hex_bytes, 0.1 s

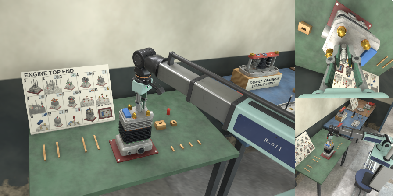R 19 619 898, 0 100 0, -60 0 -80, 15. Base. Camera 850, 4 54 84, 100 -8 0

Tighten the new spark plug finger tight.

800800800800800800EA0800800800
